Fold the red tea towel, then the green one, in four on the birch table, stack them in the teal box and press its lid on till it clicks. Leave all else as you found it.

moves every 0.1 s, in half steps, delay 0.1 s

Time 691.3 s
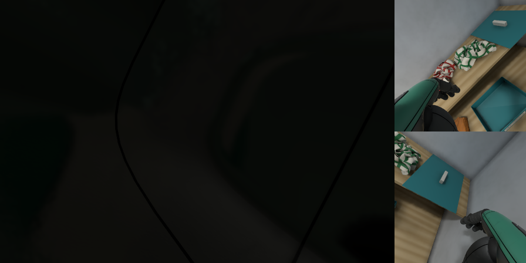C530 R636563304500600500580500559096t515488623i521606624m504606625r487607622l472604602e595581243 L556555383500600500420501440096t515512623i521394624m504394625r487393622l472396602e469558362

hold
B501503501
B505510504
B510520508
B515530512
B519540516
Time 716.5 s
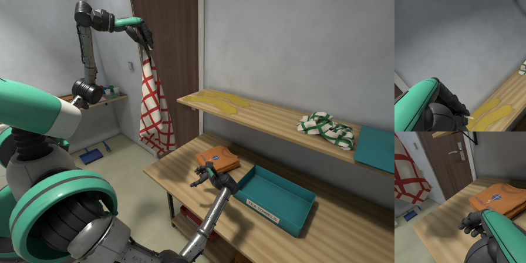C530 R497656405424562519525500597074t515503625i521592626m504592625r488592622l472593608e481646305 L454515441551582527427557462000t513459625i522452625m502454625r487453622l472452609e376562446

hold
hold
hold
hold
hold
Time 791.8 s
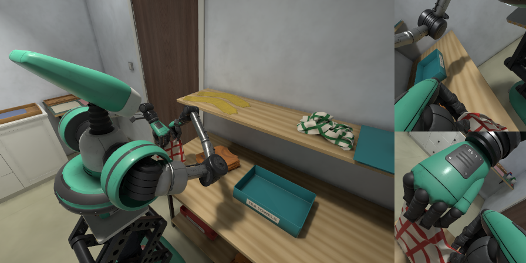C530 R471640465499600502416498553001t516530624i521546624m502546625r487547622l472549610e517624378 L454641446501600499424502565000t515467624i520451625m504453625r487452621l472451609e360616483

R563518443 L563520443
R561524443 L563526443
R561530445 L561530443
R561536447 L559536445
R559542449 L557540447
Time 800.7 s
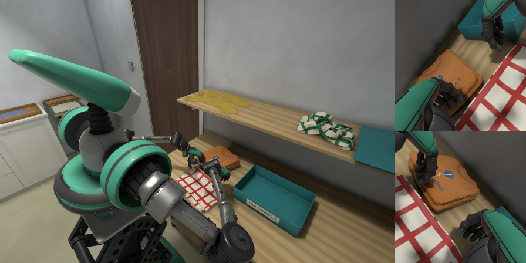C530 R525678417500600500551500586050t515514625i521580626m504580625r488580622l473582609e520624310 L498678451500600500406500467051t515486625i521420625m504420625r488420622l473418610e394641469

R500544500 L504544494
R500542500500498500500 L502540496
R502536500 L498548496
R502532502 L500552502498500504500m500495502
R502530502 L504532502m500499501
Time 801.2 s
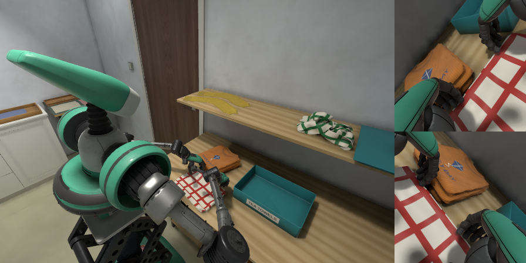C530 R525689417500600500550500586050t515514625i521580626m504580625r488580622l473582609e518628311 L498689450501600501405501468050t515486625i521420625m504421625r488420622l473418610e392644466

R500524500 L500524500e498500500
R498520498 L498520498m500499500
R498516500 L498516500
R500512502 L498520500
L498520502500500500500
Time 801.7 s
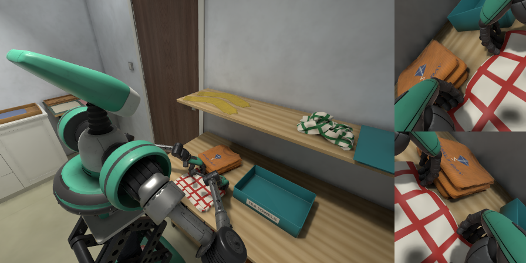C530 R525693417500600500550500587050t514514624i521580626m504580625r488580622l473582609e517630312 L499692450500600500405501468051t514486624i521420625m504420626r488420622l473418610e393644466

Rt502499500 L498520502
hold
Lt502500500
Rt503500500
Ri500499499r500499500l500499500 Li500501500m500501499r500501500
Rt502505500i500495499m500495500r500495500l500495500 L498518502t502495501i500505500m500505500r500505500l500504500
R500512500i500495500 L498514502t501495501
Rr500495500l500495500 Li500505500m500505500r500505500
Ri500496500m500495500r500495500l500495500 Li500505500m500505500r500505500l500503500
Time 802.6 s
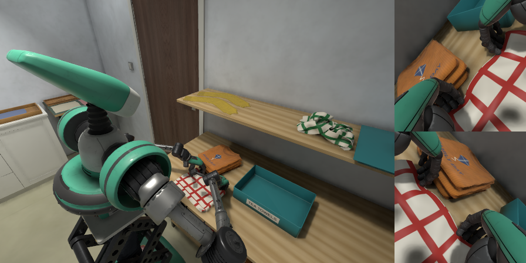C530 R525693417500600500550500587047t514514624i521576625m504576625r488575622l473577609e517630312 L499692449500600500405500468046t514486624i521425625m504425625r488425622l473421610e393644466

Ri500495500r500495500l500495500 Lt501495500i500505500m500505500r500505500l500504500
Rt501501500m500495500r500495500l500495500 Li500505500m500505500r500505500
Ri500496500m500495500r500494500l500495500 Li500505500m500505500r500505500l500504500
Ri500495500m500495500r500494500l500495500 Lt501499500i500505500m500505500r500506500l500504500
Ri500495500m500494500r500494500l500495500 Li500505500m500505500r500506500l500504500
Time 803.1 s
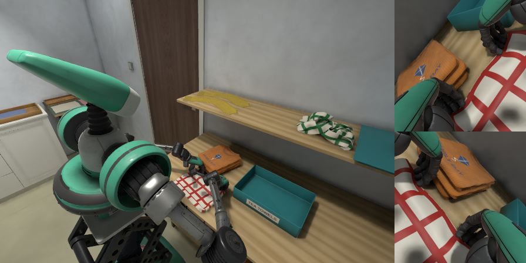C530 R525693417501600500550500587043t513513624i521571625m504571626r488567622l473569609e517630312 L499692449500600500405500468040t514486625i521430626m504432626r488433622l473427610e393644466

Ri500495500m500494500r500494500l500495500 Li500506500m500506500r500506500l500504500
Ri500494500m500494500r500494499l500495500 Li500506500m500506500r500506500l500505500
Ri500494500m500493500r500494499l500495500 Li500507500m500506500r500506500l500505500
Ri500493499m500493499r500494499l500495500 Li500507499m500507499r500506500l500506500
Ri500493500m500492499r500495500l500495500 Li500508499m500507499r500506500l500506500
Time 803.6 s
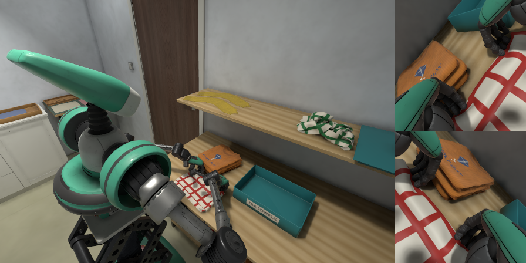C530 R525693417501600501550499587039t514512624i521565626m504566626r488559622l472561609e517630312 L499692450501600500405501468035t514487624i522436626m504439626r488442622l472434610e393644466

Ri500493500m500498499r500495500l500495500 Li499508499m500507499r500506499l500506500
Ri500493499r500495500l500495500 Lm500506499r500506499l500506500
R502514494t501506500i500496499m500497499r500498500l500499500 Li499507499m500507499r500506500l500506500
Rt502519498i499490496m500493498 Li500507499m500507499r500505500l500506500
Rt503530494i498485494m501490497 Li500507499m501507499r500505500l500506500
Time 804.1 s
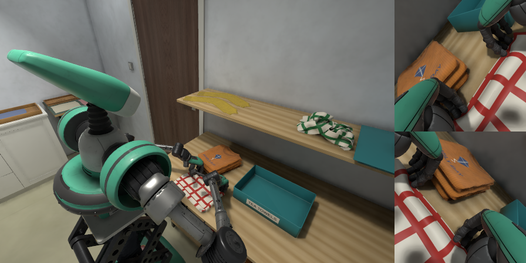C530 R525693417500600501550499587032t515515624i522561626m504562625r487555622l472556609e517630312 L499692449501600500405501468028t514488625i521443626m503445626r487450622l472444610e393644466

Rt503536491i498481493m501489496r500498499l500499500 Li500507499m501501499l500506500
Ri499486495m501491497r500497499l500497500 Li500506499l501505499
Ri500488496m500490497r500496500 Li500507499
Rt501522493i500487496m500488497r500495500l500496500 Lt501489500i499504499m500502500
Rt502524492i499486495m500487496r500494499l500496500 Lt502477497i499509496m500506498
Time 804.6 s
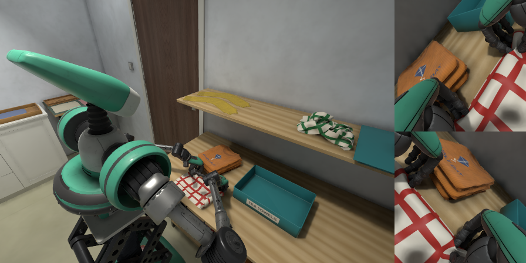C530 R525693417501600501550499587009t517530622i521550623m504558625r487554623l472554609e517630311 L499692449501600500405501468025t514487625i522448626m504446626r487452622l473451609e393644466

Rt501526491i498485494m501486495r500493499l500495500 Lt503465492i498515493m500509496
Ri499484494m501486495 Lt504461488i498519492m500512495
Rt502527490i500484494m501486495 Lm501510496
Rt500529489m500485494 Lt503473490i498517492m501511496
Rt500531489i497485493m500485494 L494514504t503472490i498516492m501511496
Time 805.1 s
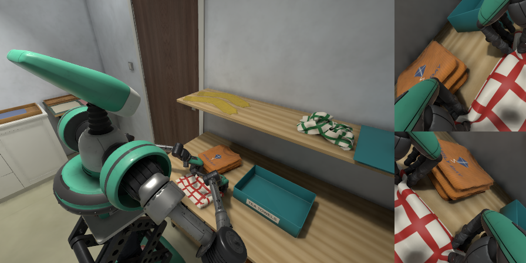C530 R525692417501600501550498587007t518529623i521547624m504555627r486549623l472549609e517630312 L499692449501600500405501468003t515470623i520454624m504451625r487453622l473451609e393645466

Ri498484493 Lt503471489m501511495
Rt501532488i498483492m502485494r501498499 Lt503470489
Rt502533487m503484493
hold
R502518494t502534487 Lt503470488
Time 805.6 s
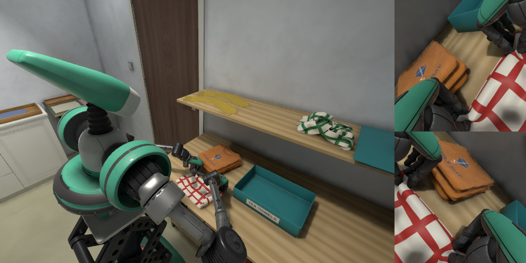C530 R525692417501600501550498587004t517529624i521546624m503549626r487548622l472549609e517630312 L499692449502600500405502468002t516469623i522453625m503451626r487453622l473451609e393645466

R502516494
Rt501534487 Lm502511495
hold
R502516494
hold
Rt501534486
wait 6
R502508494 L494508502
R502500494 L494500502
R502488494 L494486502
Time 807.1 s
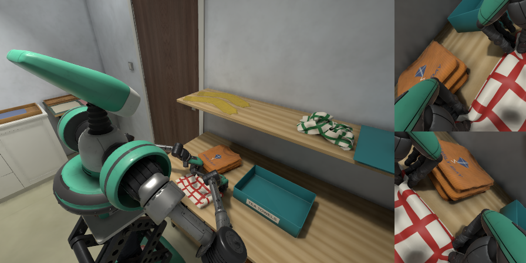C530 R525692417500600501550499587002t518531624i521548625m503548626r487548622l472549609e517629311 L499691449501600500405501468002t516469623i522453625m503451626r487453622l473451609e393645466

R500472494 L494470502
R498454494 L494454502
R496442496 L492444502
R494436500500498498500e514470496 L488436504502498500500
R492430506502496498500 L482430506502496498500
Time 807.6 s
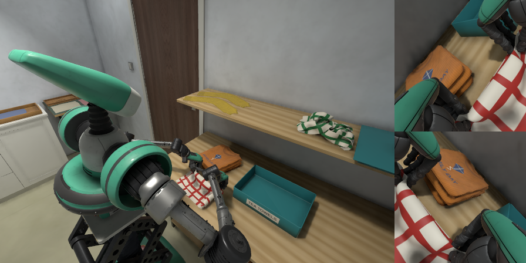C530 R524681417500600501550499587000t517532624i521548625m503547625r487548622l472549609e520624310 L497681449501600500405501468001t516468624i522453625m503452626r487453622l473451609e392642468

R486424510504496498500 L476424512502494496500
R482418514506494498500 L470418514502494494500
R480414516506492496500 L466414516504492494500e482474526
R478414518506492496500 L466414516504492494500e486472526
R478414518506492496500 L466414516504492494500
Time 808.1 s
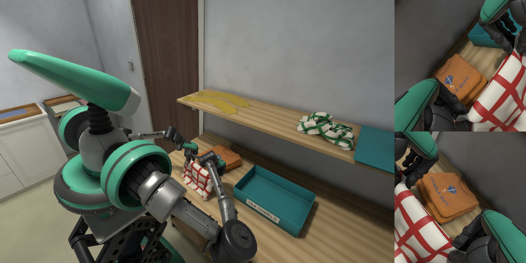C530 R519660421502600506545493589000t517532624i521548625m503547625r487548622l472549609e523620312 L491660451507600503408507462001t516468623i522453625m503452626r487453622l473451609e388636474

R478416518506492496500 L466414516504492494500
R480422516506492496500 L468422514504494494500
R484434514504494496500 L472434512502494496500
R490450510504496496500 L480452510502494498500
R494468506 L486468508
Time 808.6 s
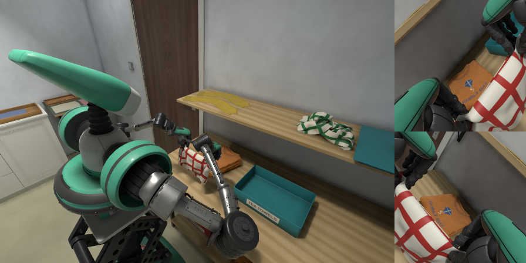C530 R514640426505599512539487591000t518532624i521548625m503547625r487548622l472549609e526620319 L483640454512599506411514457001t516468623i522452625m503452626r487453622l473451609e386632478

R498484500 L492484504
L496494502
R502498498
hold
hold
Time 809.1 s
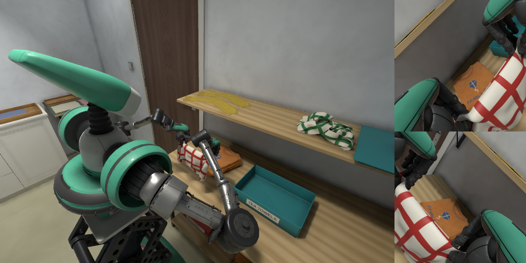C530 R513637426505599513539486591000t518532624i521548625m503547625r487548622l472549609e526621320 L482638455512599506411514456001t516468623i522452625m503452626r487453622l473451609e386631478

hold
hold
hold
hold
hold
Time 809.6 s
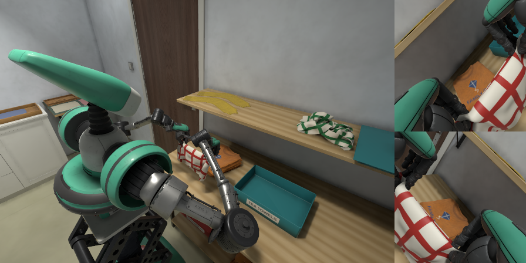C530 R513638426505599513539486591000t518532624i521548625m503547625r487548622l472549609e526621320 L482638455512599506411514456001t516468623i522452625m503452626r487453622l473451609e386631478

hold
hold
hold
hold
hold
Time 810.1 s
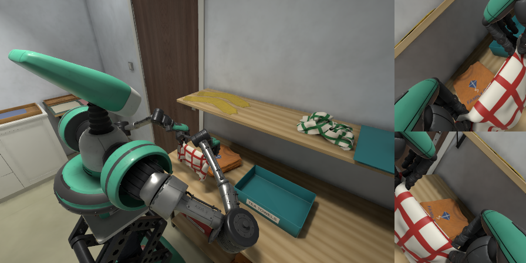C530 R513638426505599513539486591000t518532624i521548625m503547625r487548622l472549609e526621320 L482638455512599506411514456001t516468623i522452625m503452626r487453622l473451609e386631478

hold
B500497500
B500490500
B500482500
L502498496502500500500 B500475500
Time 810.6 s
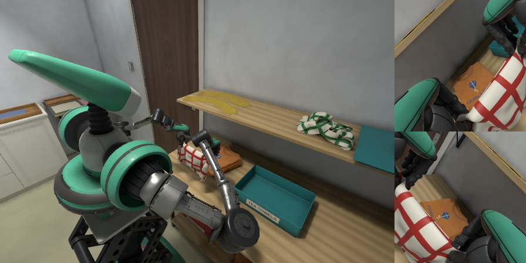C530 R514637425506599513538486591000t518532624i521548625m503547625r487548622l472549609e529621318 L484638454513599506411514456001t516468623i522452625m503452626r487453622l473451609e389631475

B500468500
B500461500
B500456500
B500451500
B500447500
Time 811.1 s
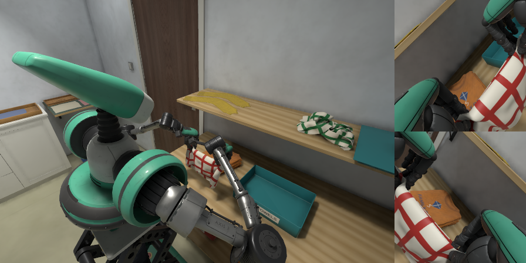C530 R529637411505599513539486591000t518532624i521548625m503547625r487548622l472549609e545621303 L499638440513599506411514456001t516468623i522452625m503452626r487453622l473451609e405631461

B500444501
B500442501
B500440500
B500440500
B500442500
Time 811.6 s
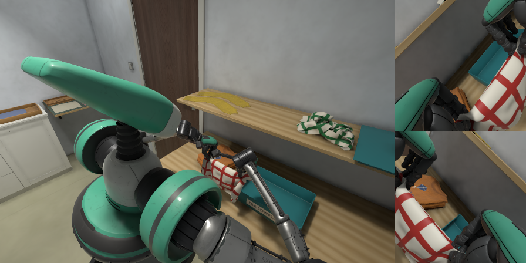C530 R552638390505599513538486591000t518532624i521548625m503547625r487548622l472549609e568621282 L522638419513599506411514456001t516468623i522452625m503452626r487453622l473451609e428631440

B500444500
B500447500
B500451500
B500457500
B500462500
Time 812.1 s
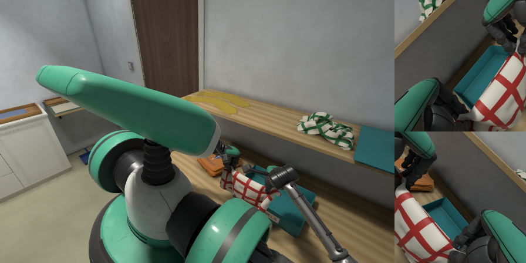C530 R574638371505599513538486591000t518532624i521548625m503547625r487548622l472549609e588621264 L543638399513599506411514456001t516468623i522452625m503452626r487453622l473451609e448631421

B500469500
B500476500
B500483500
B500491500
hold
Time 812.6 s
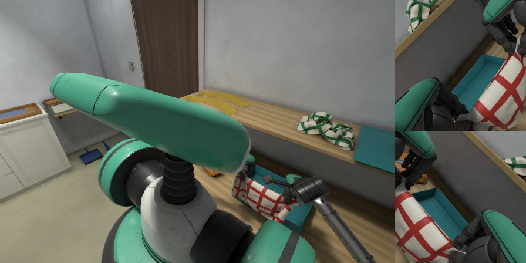C530 R584638362505599513538486591000t518532624i521548625m503547625r487548622l472549609e597621256 L553638390512599506411514456001t516468623i522452625m503452626r487453622l473451609e457631413

hold
R496498502500500500500 L496500502
hold
R504502498 L502500500
R506508502 L504506504
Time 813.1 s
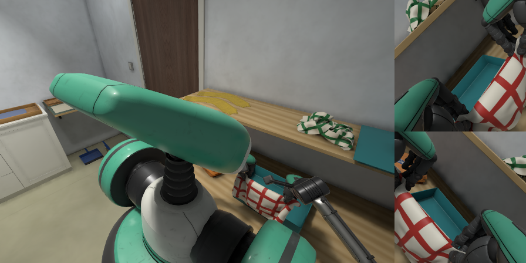C530 R583638362505599513538486591000t518532624i521548625m503547625r487547622l472549609e597621256 L553638390513599506411514456001t516468623i522453625m503452626r487453622l473451609e457631413

R510518508 L506518510
R516532516 L512532518
R524544522 L520546524
R532554526 L526556532
R536560530500500498500 L530562536500500498500
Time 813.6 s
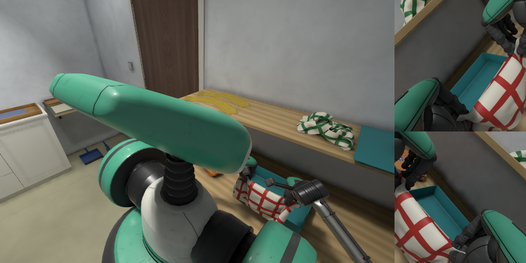C530 R588646366505599513538486591000t518532624i521548625m503547625r487547622l472549609e595624257 L557646394512599506411514456001t516468623i522453625m503452626r487453622l473451609e455634412

R540560537504500496500 L533562540500498496500
R540554539506500496500 L535556542504498494500
R543548541508500494500 L537548546506500490500
R545544543512500494500 L539544549506500488500
R547542545514500494500 L541542549506500486500
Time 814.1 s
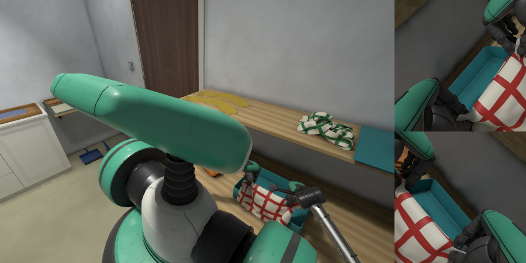C530 R598660377507598517538481591000t518532624i521548625m503547625r487547622l472549609e593631262 L567660405517598508412519456001t516468623i522452625m503452626r487453622l473451609e455637409

R547540547514500494500 L541540549506500486500e508506494
R545538547512500494500 L541538549506500488500
R543536543510500494500 L539536549506498490500
R541536541 L537536544504498492500
R538534538504500498500 L535536540
